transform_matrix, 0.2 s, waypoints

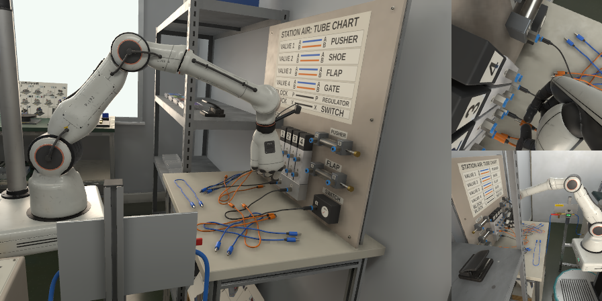R 742 -93 982, 37 71 -60, -9 -62 -78, 0, tips 25 53 154, 27 78 156, 9 64 89, -14 62 79, -31 59 72. Base. Camera 73 -988 1311, 46 85 -24, 88 -46 8
matrix: 0.924 -0.086 0.372 0.742 -0.342 -0.620 0.706 -0.093 0.169 -0.780 -0.602 0.982; gripper: 0.000; thumb: 0.025 0.053 0.154; index: 0.027 0.078 0.156; middle: 0.009 0.064 0.089; ring: -0.014 0.062 0.079; little: -0.031 0.059 0.072
base: 0.000 0.000 0.000

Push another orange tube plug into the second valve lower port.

matrix: 0.922 -0.090 0.377 0.745 -0.348 -0.621 0.702 -0.094 0.171 -0.778 -0.604 0.979; thumb: 0.028 0.066 0.148; index: 0.029 0.065 0.150; ring: -0.014 0.061 0.078; little: -0.030 0.059 0.072
